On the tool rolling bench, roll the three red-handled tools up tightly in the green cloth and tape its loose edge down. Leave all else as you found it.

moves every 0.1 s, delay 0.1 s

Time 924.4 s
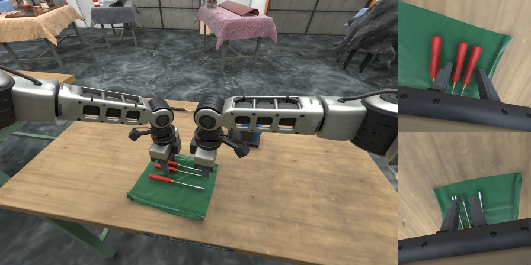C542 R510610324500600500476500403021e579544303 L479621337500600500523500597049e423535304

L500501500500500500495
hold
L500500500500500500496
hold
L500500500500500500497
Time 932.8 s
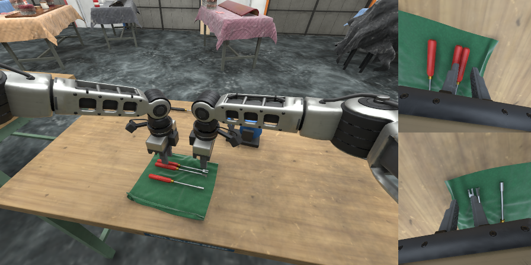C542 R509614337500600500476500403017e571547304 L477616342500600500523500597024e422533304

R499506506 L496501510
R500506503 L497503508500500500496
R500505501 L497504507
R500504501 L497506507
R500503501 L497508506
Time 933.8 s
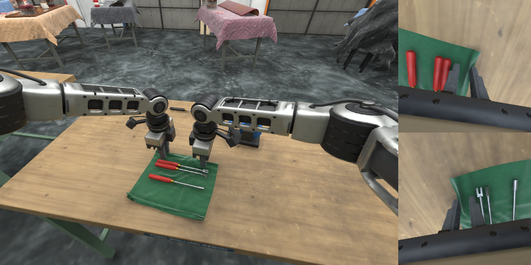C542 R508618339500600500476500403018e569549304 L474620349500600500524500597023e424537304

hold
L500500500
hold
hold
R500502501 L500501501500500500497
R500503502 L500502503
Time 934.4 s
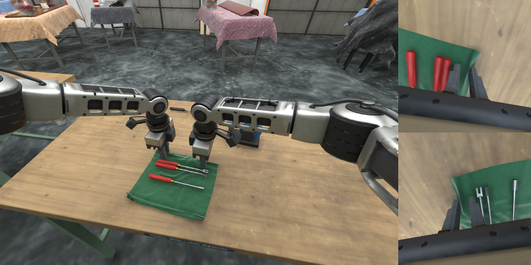C542 R508619340500600500476500403018e569549304 L473620349500600500524500597015e424537304

R500505501 L501503502e504500502
R500506501 L500503501e502498501
R500505500e499500500 L500503500
R500503500 L500502500
R500502500 L500503500
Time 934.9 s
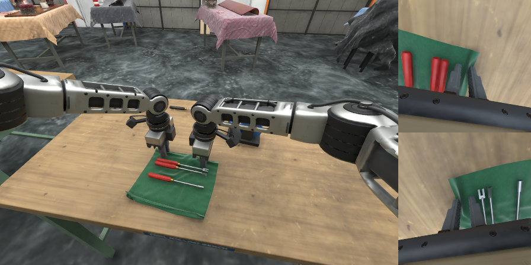C542 R508620340500600500476500403018e569550304 L474621350500600500524500597015e425536305

hold
hold
R500501500500500500496 L500502500500500500496
hold
hold
L500502499
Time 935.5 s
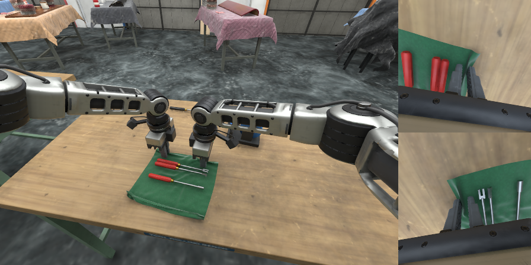C542 R508620340500600500476500403014e569550304 L474620350500600500524500597011e425536305

R500501500500500500497 L500502499500500500497
hold
R500501499500500500497 L499502499500500500497
L499502498
R500502499500500500497 L499502497
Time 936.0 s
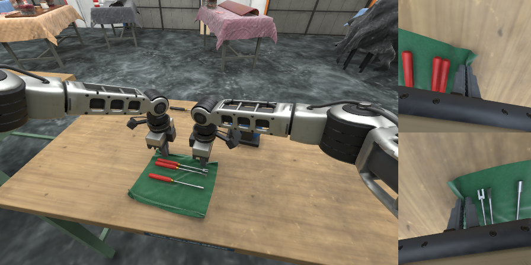C542 R508620340500600500476500403006e569550304 L474620349500600500524500597002e425536305

R500501499
R500501498500500500505 L499502498
hold
hold
R500501500500500500495
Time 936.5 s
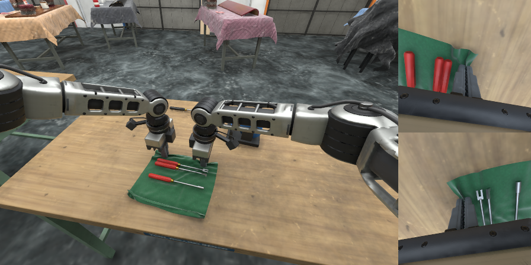C542 R508620339500600500476500403003e569550304 L473620349500600500524500597002e424536305

hold
hold
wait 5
R500498501 L500499500
R501495501 L500496500
R501492499 L500493498
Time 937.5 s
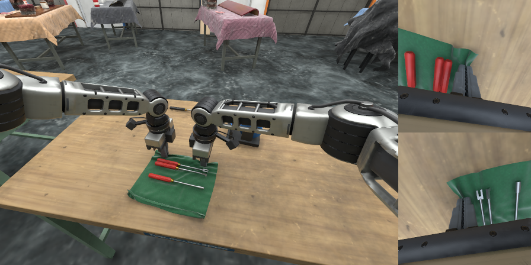C542 R508619339500600500476500403002e570549304 L474620349500600500524500597002e424535305

R500491497 L500491496
R499491496 L499490495
R498492494 L498490494
R497493492 L498492492
R497495491 L498494490
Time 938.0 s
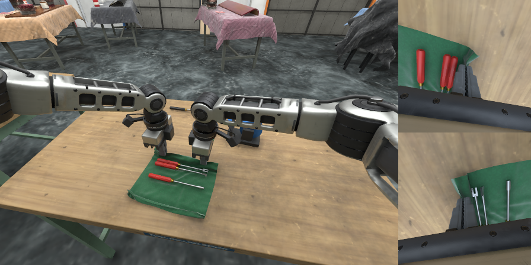C542 R508615336500600501476500403002e571547304 L473615345500600500524500597002e421532303

R498497490 L497496490
R498499490 L498499490
R497501491 L498502491
R498503492 L498503493
R498504493 L498504494
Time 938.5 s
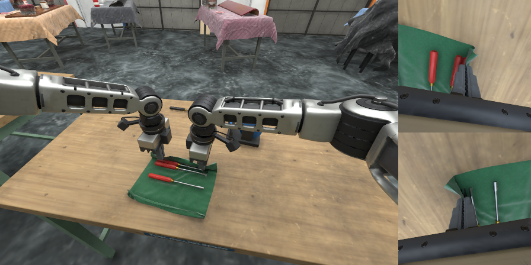C542 R507615331500600501476500403002e572547304 L472614340500600500524500597002e417531302

R498504495 L498505495
R499504496 L499504497
R499504497 L500504499
R500503499 L500503499
hold
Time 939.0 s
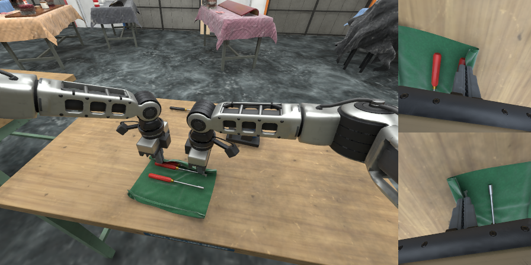C542 R506617329500600500476500403002e572549303 L471616339500600500524500597002e417532301

hold
hold
R500501500496500501500 L500501500496499501500
R500501500493500501514 L500501500493500502505
R500501500494500501506 L500501499494500501500
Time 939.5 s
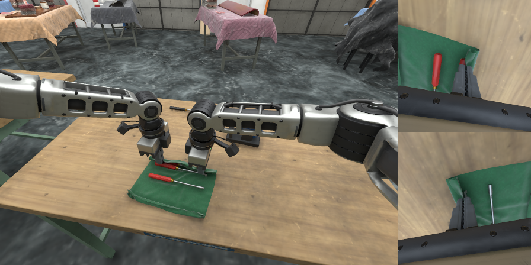C542 R506617329499600495476495403004e572549303 L471617339499600495523505597004e419533302

R500500499496500501506 L500500498496500501506
R499500498497500501500 L500500498497500501500
R499500497498500501505 L500501498498500500505
R499500497 L499500497499500500500
R499500497500500500505 L499501497500500500506
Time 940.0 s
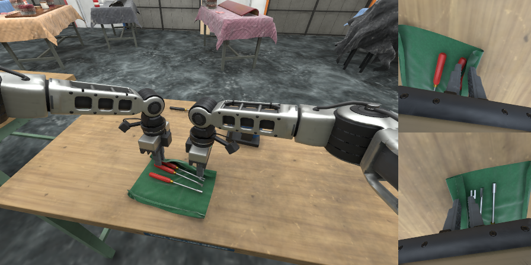C542 R506617328497599490476490403015e571550303 L471616337498599490523511597014e419533303

R499500497 L499501497500500500500
R499500496 L498501496
R499500496 L498500496
R500500497 L499500496
R500500497 L500501497
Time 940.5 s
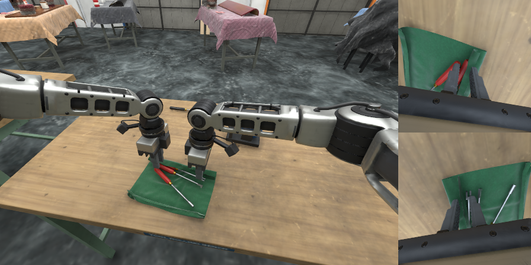C542 R505617326497599490476490403020e572550303 L471616336498599490523510597020e418533302

R499500497 L500501497
R499500498 L499501496
R499500498 L499501496
Re499496501 L499501498
hold
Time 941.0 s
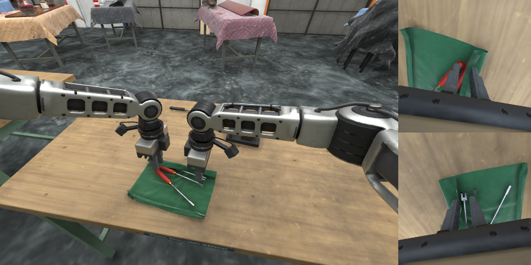C542 R505617325497599490477490403020e572550303 L470616334498599490523510597020e417533302

hold
hold
R502497500 L499498500
R504494500502500499503 L499495499501500500500
R506496500503501499500 L500494500
R509499499503501499496 L501495500501500500507
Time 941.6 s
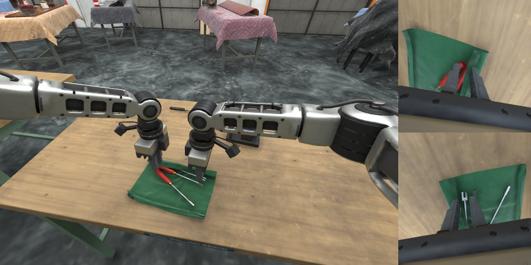C542 R506615325498600492476492403023e574548303 L470615334498600491523510597020e416532301

R513500499503502499500 L503496501502501500500
R514499499503502500497 L506497501502502499507
R512499498502502500500 L509497500502503499500
R510501499502501499500 L511498499502503499507
R507504499502501499500 L512498500502502499500e507496503
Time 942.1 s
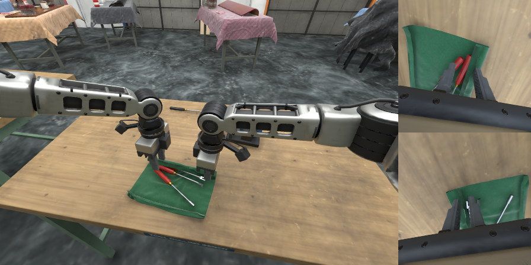C542 R512615324499600497473497404017e581548302 L473613334499600494526506596042e417531302

R504506499502501499500 L511499501502502500504
R502507499501501499500 L509500500502502500500
R501507500501501500495 L507501500501501499504
R500504500501501500500 L507501500501501499500
R500501500500501500497 L507501500501502500504
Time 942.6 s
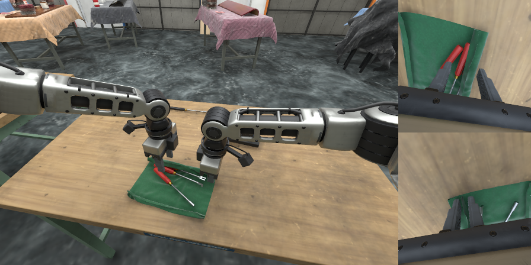C542 R514618324500600500471500404012e582549301 L478613334500600497529503596050e420530303

L507501499501502500500
L506501500501501500504
L505502501501501499500
L504502501
L502502500501500500500
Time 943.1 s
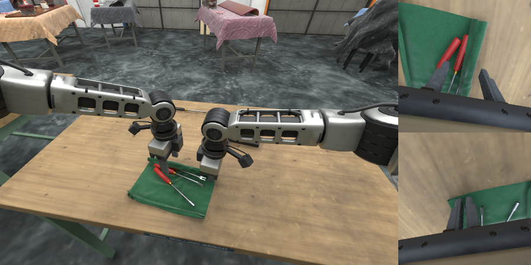C542 R514618324500600500470500404007e581549301 L482614334500600499532501595058e422531304

R500500500500500500503
R500500500500500500503
R500500500500500500490
hold
hold
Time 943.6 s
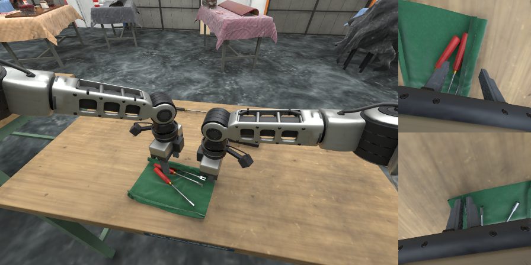C542 R514618324500600500470500404001e581549301 L482614334500600500532500595058e423531304

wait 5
R500497501500499500500 L502501501500502500503
R500494502 L503503501500504500495
R501494502500499500500 L503504500500505500500
R501495502500499500500 L502504501500504500500
R500495502500499500500 L501506500500502500500
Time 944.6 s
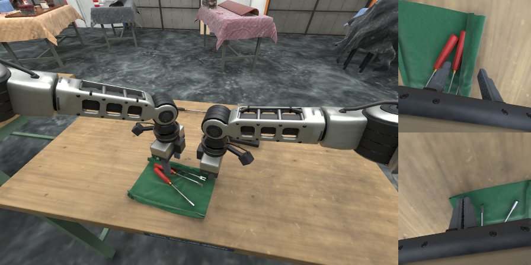C542 R514616325500600500472500404001e582548302 L483615334500600500537500593053e424532304

R500496503500499500500 L500507499500501500500
R500497503 L500508499
R500497502500499500500 L500508500
R500498502 L500506500
R500499502 L500504500500500500497
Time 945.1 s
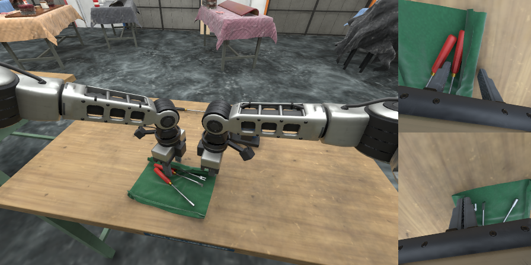C542 R515614326500600500474500404001e581547302 L483619334500600500539500592053e424535305

R500499501500499500500 L500502501500498500500
L499501502500497500497
R501500501 L499500502500497500500
L499500502500496500497
L499500502500496500500
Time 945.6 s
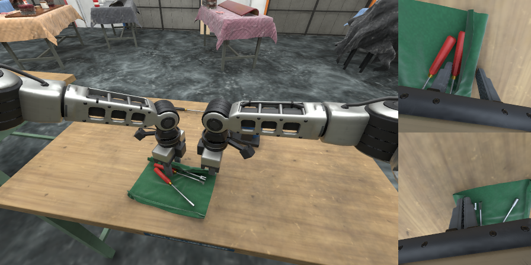C542 R515614327500600500475500403001e582547302 L483620335500600500535500594044e425535305

L499500502500497500496
L499500502500497500500e500497500
R500500501500499500500 L499500502500496500497e500497500
L499499503500496500500e500498500
L499499503500497500497
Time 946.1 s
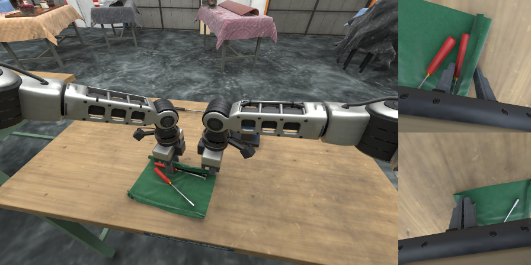C542 R515614327500600500475500403001e582547302 L482620336500600500528500596037e425534305

L500500502500497500500
L500501502500497500496
R500501501 L500500502
L500500502
hold
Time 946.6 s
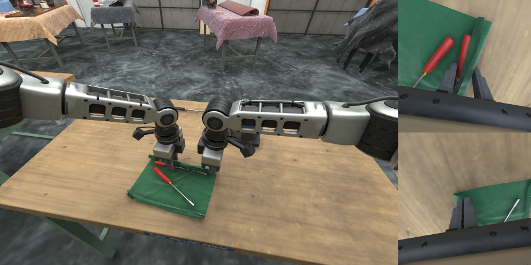C542 R515614327500600500475500403001e581547302 L482620337500600500523500597030e425534305

hold
L500500500500500500494
hold
hold
hold
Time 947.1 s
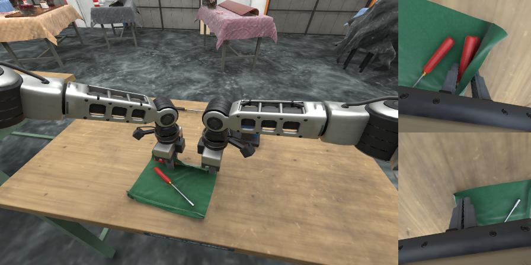C542 R515614327500600500475500403001e581547302 L482620338500600500524500597024e425534305

L500500500500500500493
hold
hold
hold
hold
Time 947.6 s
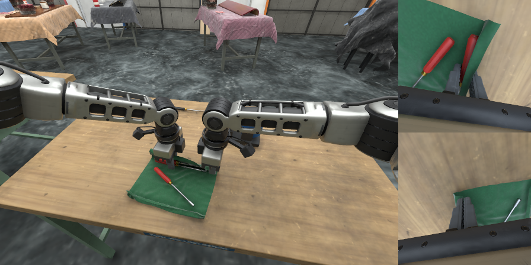C542 R515614327500600500475500403001e581547302 L482620338500600500524500597017e425534305

hold
L500500500500500500504
hold
L500500500500500500497
hold
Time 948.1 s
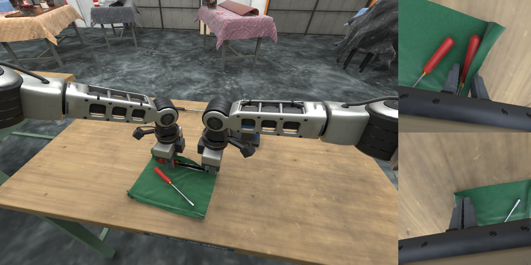C542 R515614327500600500475500403001e581547302 L482620338500600500524500597021e425534305

hold
hold
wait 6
L500498499506500499504
L500496498512500497500
L499495497515500496500
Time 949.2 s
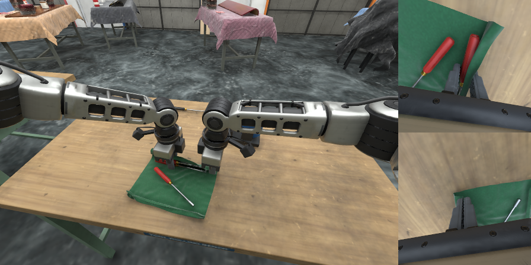C542 R515614327500600500475500403001e581547302 L482619337501600506524494597022e422533304

L499497497515500496500
L501498498511500497500
L501499498505500498500
L500500499502500499500
L499500499501500500503
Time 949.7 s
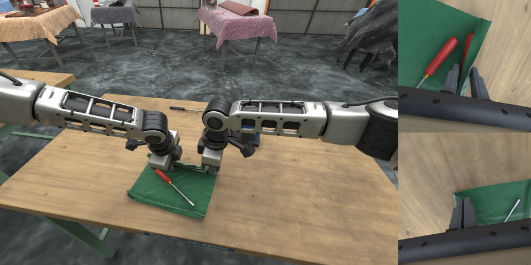C542 R515614327500600500475500403001e581547302 L482618336507597525523474594022e417531302

L499501499496500501500
L499502500491500502506
L500503499489500503500
L501502499490500503500e512499505
L500502500491500503500
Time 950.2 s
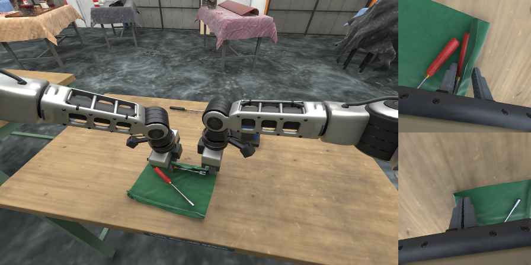C542 R515614327500600500475500403001e581547302 L482619336504599513523486596030e421532303

L500502501493500502500
L500502500493500501500
L500500500494500501505
hold
L500501500499500501500
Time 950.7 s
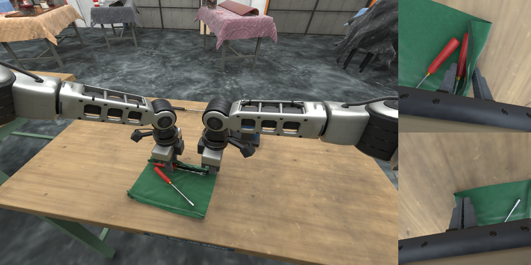C542 R515614327500600500475500403001e581547302 L482619336501600500523500597035e424533305

L500501499
hold
hold
hold
L500500500500500500503
hold
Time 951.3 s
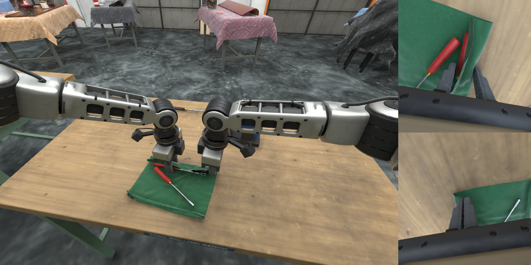C542 R515614327500600500475500403001e581547302 L482619336500600500523500597035e425533305

L500500500500500500494
hold
hold
hold
hold
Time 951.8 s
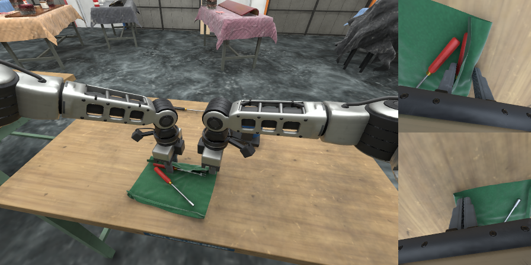C542 R515614327500600500475500403001e581547302 L482619336500600500523500597032e425533305

L500498500500500500504
L501495500
L501492500
L500489500
L500488500
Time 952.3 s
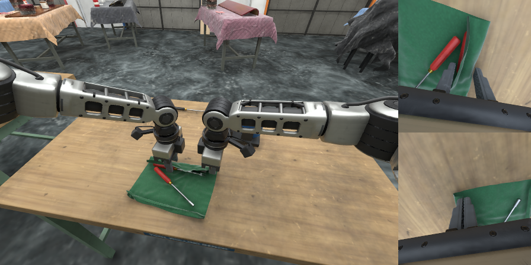C542 R515614327500600500475500403001e581547302 L482616335500600500523500597036e424531304

L499489499500501500497
R500501500504499499500 L498493497500505500500
R500501499508499498500e500494501 L498497495500509500500
R499501497509500497500 L497499491500511500497
R499502496508500497500 L496499488500512500494
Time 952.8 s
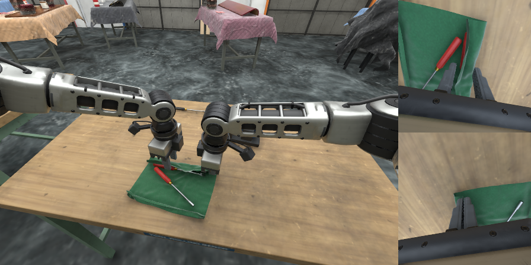C542 R515614327502600510476510403001e581545302 L481613333500600500535500594030e421530303

R499503495508500498500 L495499489500511500500
R499503496509500498500 L495499490500511500500e494495497
R500503496509500498500 L496501491500511500500
R500502496509500498500 L497502492500510500496
R500502498509500497500 L496503493500510500500
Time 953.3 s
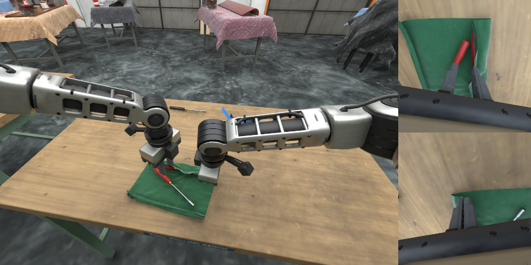C542 R514616325506596526477527407001e581545302 L479613327500600500554500584023e418528302

R499503498508500497500 L496505493499510500500
R499503497508500498500 L497506494499510500500
R499502497508500498500 L498506496500510500500
R500501499505500499500 L499504498
R500501500 L499501499500502500503
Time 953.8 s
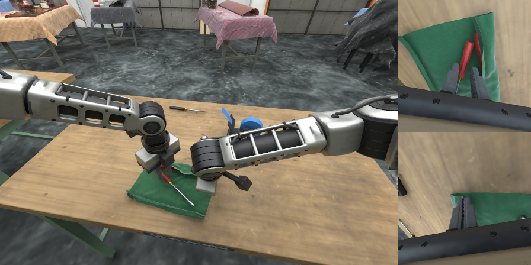C542 R514617324510591539478541411001e578546303 L477615325500600500567500574023e417529301

L500500500
L500500500500500500495
hold
hold
R500500499499500500514 L501503500
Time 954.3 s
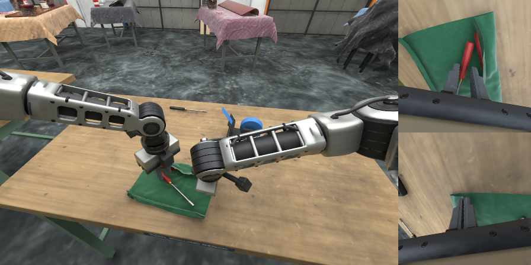C542 R514617324509591539478540411001e578546303 L477615325500600500568500574021e416530301

R500499499498500500508 L501507500
R500498499 L500508501
R500498499498500501497 L499506501
R500498498495500501500 L500505500
R501497498493500502504 L500503500
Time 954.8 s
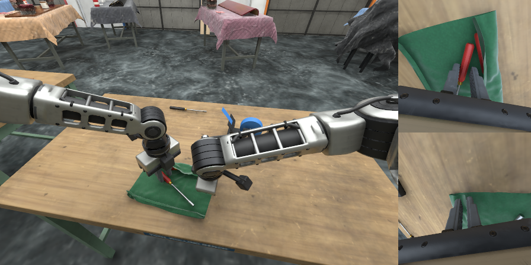C542 R514616323509593534478535409011e579546303 L477619325500600500568500574021e417532302

R501496498493500502500
R501495498493500502500e504493500 L500500500500500500496
R501494497493500502500e504494499
R501494497493500502504 L500500500500500500496
R502495497492500502500
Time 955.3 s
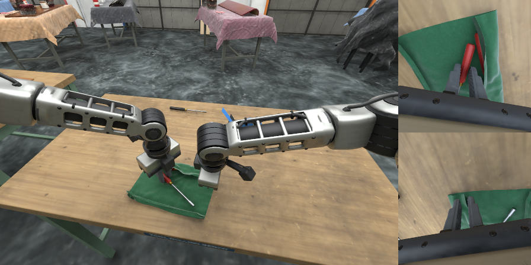C542 R515614321505598521476522405018e582545302 L477620325500600500568500574014e417532302

R502494498491500502500 L500501500500500500495
R503493499491500502500
R505493499492500502500 L500500500500500500493
R505493498492500502500
R505493498492500502505
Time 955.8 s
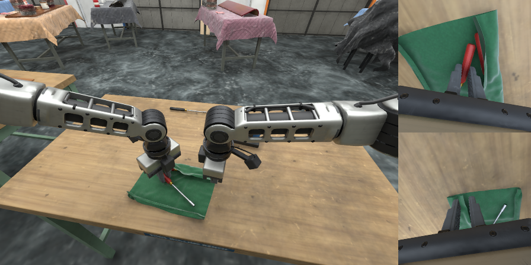C542 R516611320501600505476505403018e585544301 L477620325500600500568500574013e417532302

R503495499495500502500
R501498500498500501497
hold
hold
hold
hold
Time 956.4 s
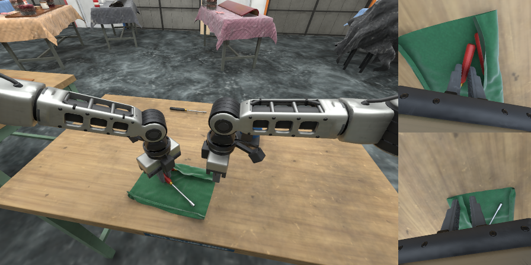C542 R517609320500600500476500403020e586544301 L477620325500600500568500574013e417532302

L500497499
L500493499500499500500
L500491500
L500492500
L500493500
L500494500500499500500
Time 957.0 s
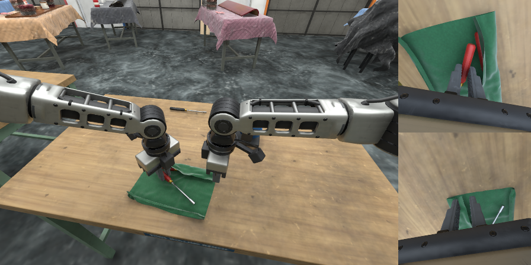C542 R517609320500600500476500403020e586544301 L477617325500600500567500574013e416530301

L500494502500495500500
L500494503500491500500
L500495506500489500500
L501496508500489500500
L502497509500490500500
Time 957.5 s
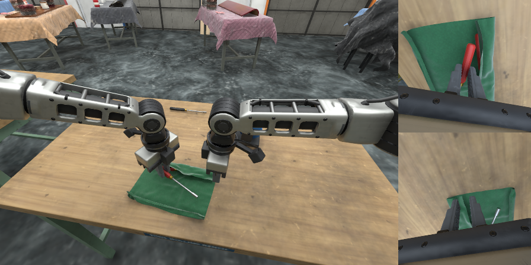C542 R517609320500600500476500403020e586544301 L477614327500600500556500583013e417529301

L502497509500490500500
L502498509500490500500e505497502
L502499510500490500500
L502500511500490500500
R500500500 L501500511500490500500
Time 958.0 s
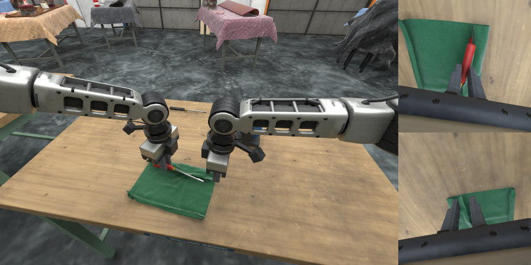C542 R517609320500600500476500403020e586543301 L478612332500600500539500592013e419529302

L501500510500491500500
L501500508500491500500
L501501506500494500500
L501502504500497500500
L501504503501498500500
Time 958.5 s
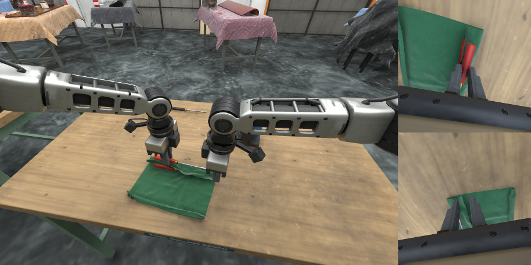C542 R517609320500600500476500403020e586543301 L479612337500600499525501597013e421530303

L500505502501498500500
hold
hold
L500500500
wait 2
L500501500
L500503499
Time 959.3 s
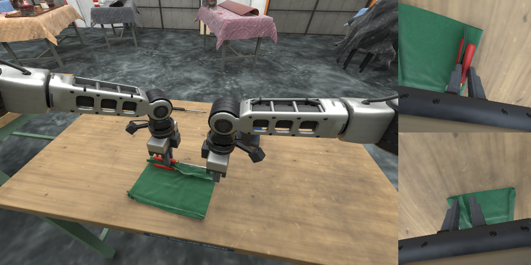C542 R517609320500600500476500403020e586543301 L479614337500600500523500597013e422531304

L499503499
L499502499
L499502499
L499502498
hold
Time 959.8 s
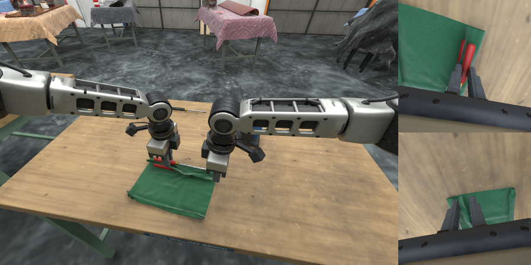C542 R517609320500600500476500403020e586543301 L479615337500600500523500597013e421531303

L500501499
L500502499
hold
hold
hold
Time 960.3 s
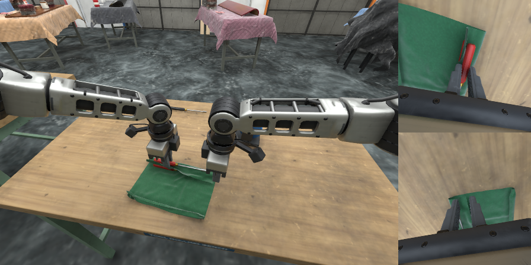C542 R517609320500600500476500403020e586543301 L479616336500600500523500597013e421532303

L500500500
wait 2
L500500500500500500509
hold
L500500500500500500514
L500500500500500500503
L500499500500500500494
